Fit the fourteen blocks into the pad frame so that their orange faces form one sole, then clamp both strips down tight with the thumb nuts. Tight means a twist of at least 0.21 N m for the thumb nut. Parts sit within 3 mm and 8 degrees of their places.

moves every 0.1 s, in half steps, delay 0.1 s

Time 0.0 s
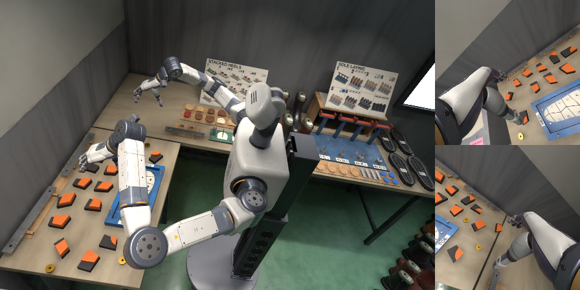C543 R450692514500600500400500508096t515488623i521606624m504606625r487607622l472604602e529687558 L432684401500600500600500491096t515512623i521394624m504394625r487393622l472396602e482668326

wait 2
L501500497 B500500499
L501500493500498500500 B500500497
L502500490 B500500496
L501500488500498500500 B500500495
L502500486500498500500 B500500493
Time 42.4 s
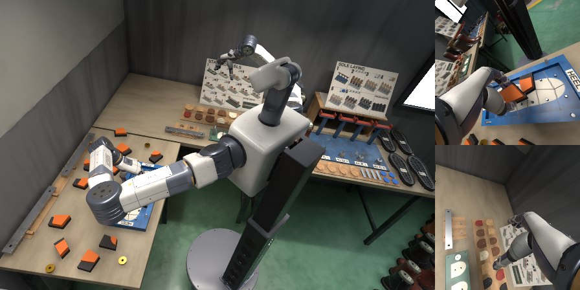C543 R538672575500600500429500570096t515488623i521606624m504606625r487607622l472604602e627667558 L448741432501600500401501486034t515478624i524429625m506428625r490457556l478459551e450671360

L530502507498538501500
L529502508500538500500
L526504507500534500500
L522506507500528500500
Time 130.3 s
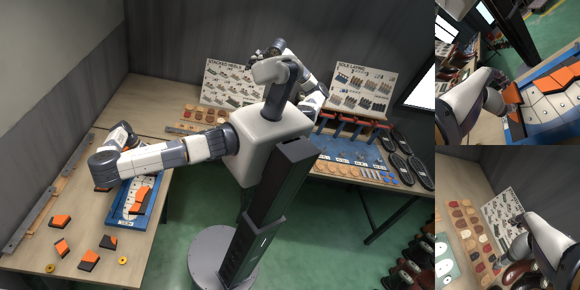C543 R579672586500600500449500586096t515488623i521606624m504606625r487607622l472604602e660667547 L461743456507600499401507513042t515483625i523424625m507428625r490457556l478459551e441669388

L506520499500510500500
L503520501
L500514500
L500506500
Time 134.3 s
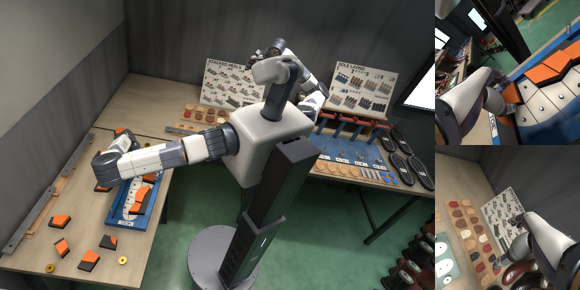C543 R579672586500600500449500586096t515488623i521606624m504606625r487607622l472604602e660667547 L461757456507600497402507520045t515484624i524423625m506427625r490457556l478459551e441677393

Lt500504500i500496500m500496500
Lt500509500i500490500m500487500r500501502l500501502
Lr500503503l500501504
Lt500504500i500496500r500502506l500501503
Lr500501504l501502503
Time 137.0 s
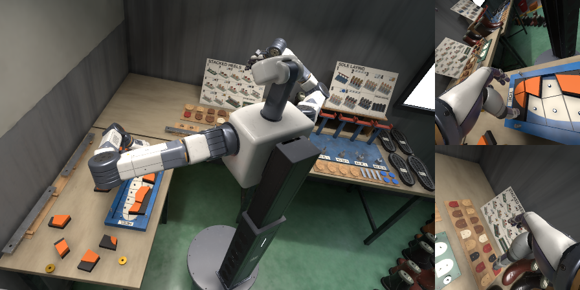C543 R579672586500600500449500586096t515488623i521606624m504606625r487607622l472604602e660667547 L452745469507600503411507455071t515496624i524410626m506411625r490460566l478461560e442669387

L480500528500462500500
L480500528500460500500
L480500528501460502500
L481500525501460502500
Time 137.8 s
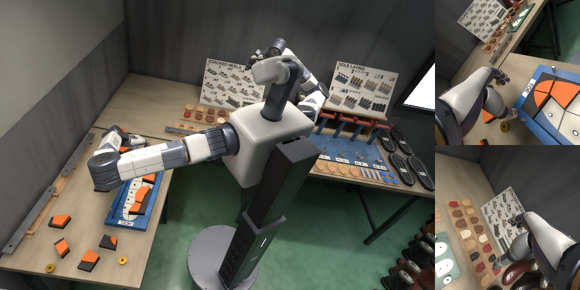C543 R579672586500600500449500586096t515488623i521606624m504606625r487607622l472604602e660667547 L443745481504600506449507415071t515496624i524410626m506411625r490460566l478461560e442668385

L481500530500460500500e497494504
L482500527501460502500
L482498527501462502500
L481500525500462500500
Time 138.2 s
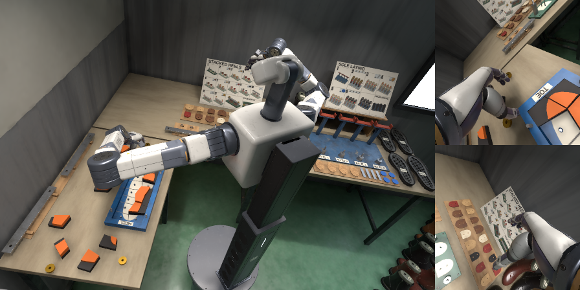C543 R579672586500600500449500586096t515488623i521606624m504606625r487607622l472604602e660667547 L439745486502600507475507403071t515496624i524410626m506411625r490460566l478461560e442668386

L480498528500460500500
L479498529500458500500
L480498528503460501500
L481500525501462502500
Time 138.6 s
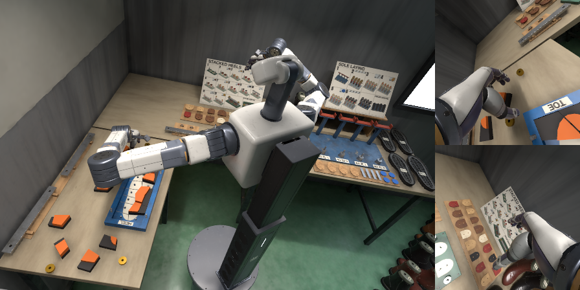C543 R579672586500600500449500586096t515488623i521606624m504606625r487607622l472604602e660667547 L435745491500600507499507400071t515496624i524410626m506411625r490460566l478461560e441669388

L488500515500476500500
L495500507500490500500
hold
hold
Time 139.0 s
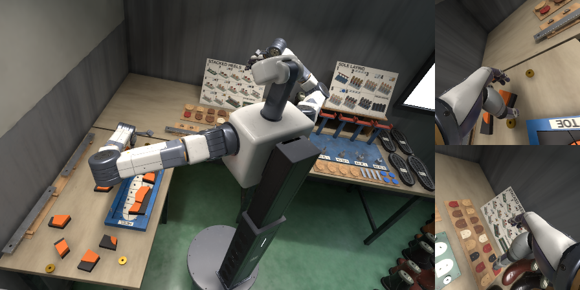C543 R579672586500600500449500586096t515488623i521606624m504606625r487607622l472604602e660667547 L433745495499600507517507402071t515496624i524410626m506411625r490460566l478461560e441671390

hold
hold
L492500511500484500500
L484500522500468500500
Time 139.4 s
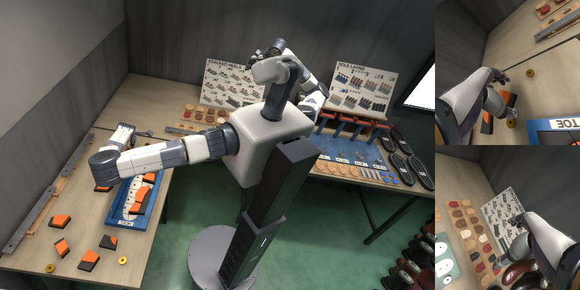C543 R579672586500600500449500586096t515488623i521606624m504606625r487607622l472604602e660667547 L432745495498600507521507402071t515496624i524410626m506411625r490460566l478461560e441671390

L481500530500460500500
L481500530500460500500
L480500528500460500500
L479500529501460502500
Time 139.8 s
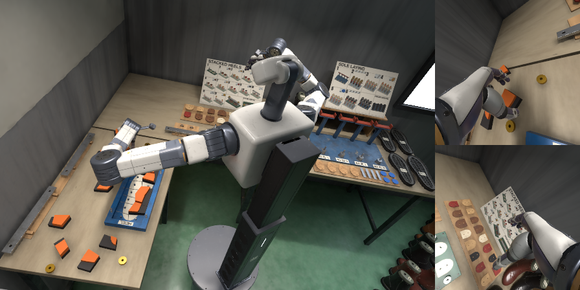C543 R579672586501600500449500586096t515488623i521606624m504606625r487607622l472604602e660667547 L428745501497600506547507412071t515496624i524410626m506411625r490460566l478461560e440677396

L480500528501460502500
L480500528500460500500
L481500530500460500500e499524547
L481498530500460500500
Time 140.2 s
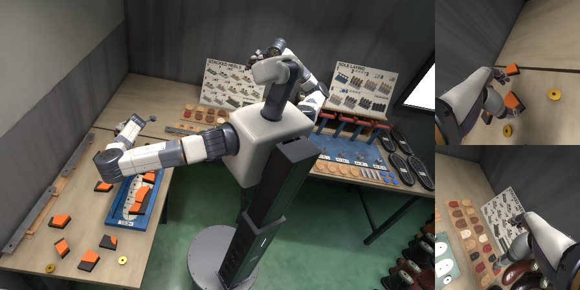C543 R579672586501600500449500586096t515488623i521606624m504606625r487607622l472604602e660667547 L424745507495600505570507429071t515496624i524410626m506411625r490460566l478461560e440683404

L481498530498462501500
L480500528498462501500
L481500530500460500500
L480502528501460502500
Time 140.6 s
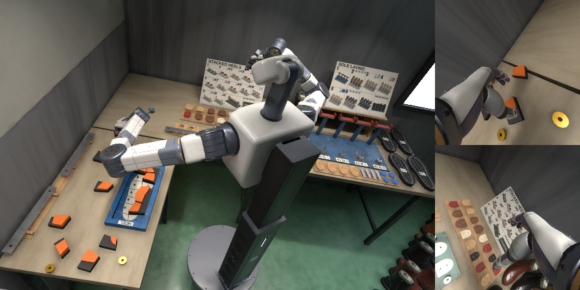C543 R579672586501600500449500586096t515488623i521606624m504606625r487607622l472604602e660667547 L419745512494600504587507451071t515496624i524410626m506411625r490460566l478461560e441688415

L481502530500460500500
L481500530498462501500
L481498530498460501500
L480500526501460502500
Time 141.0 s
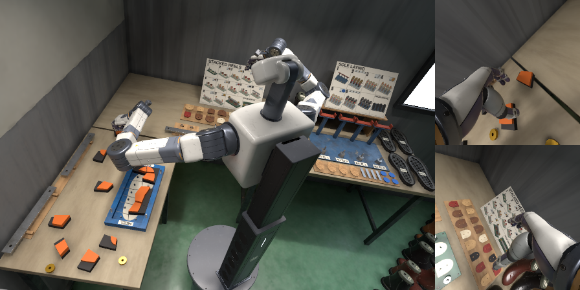C543 R579672586501600500449500586096t515488623i521606624m504606625r487607622l472604602e660667547 L416745518493600502596507474071t515496624i524410626m506411625r490460566l478461560e443691425

L480500528501460502500
L480500528500462500500e517502570
L481500530500462500500
L480500531500460500500
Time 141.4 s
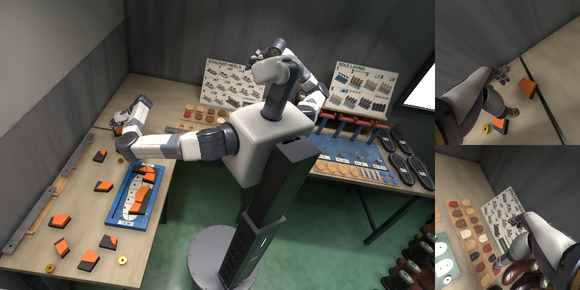C543 R579672586501600500449500586096t515488623i521606624m504606625r487607622l472604602e660667547 L411745524493600500600507506071t515496624i524410626m506411625r490460566l478461560e447694442

L481504530500460500500
L482504527498462501500
L483508524498466501500
L485512523501470502500
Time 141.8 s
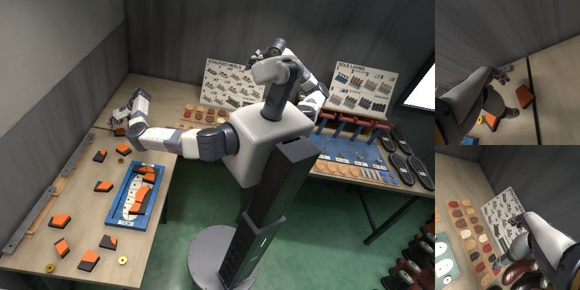C543 R579672586501600500449500586096t515488623i521606624m504606625r487607622l472604602e660667547 L408746529494600498594507533071t515496624i524410626m506411625r490460566l478461560e455692458

L489526514501480502500
L496534506500490500500
L498530501
L500520500
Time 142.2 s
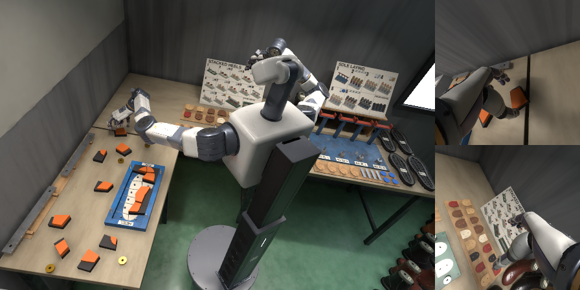C543 R579672586501600500449500586096t515488623i521606624m504606625r487607622l472604602e660667547 L406752531494600497591506542071t515496624i524410626m506411625r490460566l478461560e460692465

L500510500
hold
hold
hold
Lt500498500i499500500m500501500
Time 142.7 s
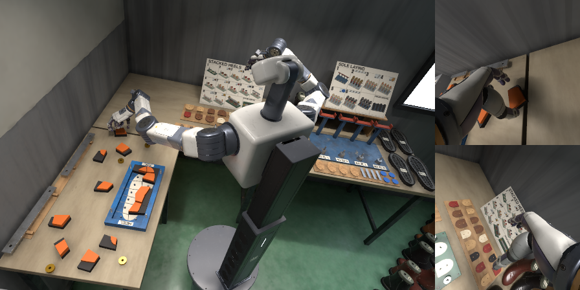C543 R579672586500600500449500586096t515488623i521606624m504606625r487607622l472604602e660667547 L406753531494600497591507541071t515496624i524410626m506411625r490460566l478461560e460693466

L500502500t500492500i499503500m500504499r500500499l501500499
L500504500t500498500i500501500m500501500r500499500
L502508499t500492500i500505500m500505500r500500499l500500498
L502510499t500501500i500502500m500501500r500500501l500500501
L501510502i500501500l500500501
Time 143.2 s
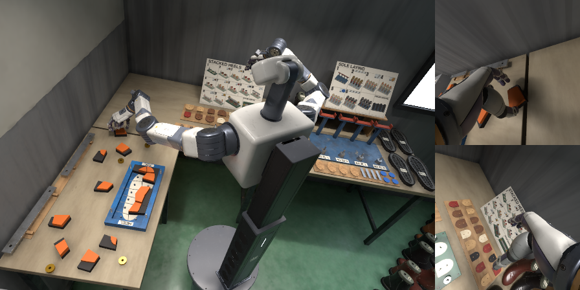C543 R579672586500600500449500586096t515488623i521606624m504606625r487607622l472604602e660667547 L406754531494600497591507541060t515489625i523414626m506415625r490460565l479461558e461693466

L501510502
L500510500
L499512498
L500512500
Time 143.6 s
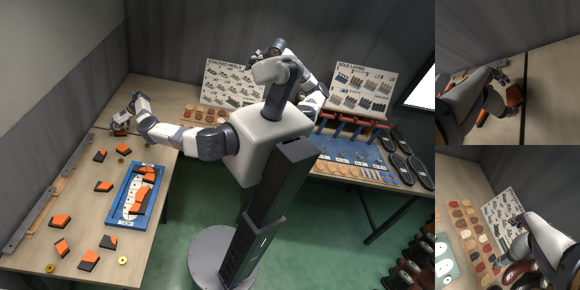C543 R579672586500600500449500586096t515488623i521606624m504606625r487607622l472604602e660667547 L406756531494600497591507542063t515492625i524414626m506414625r490460566l479461560e462694467

L500510500
L500508500
L500508500
L501506502
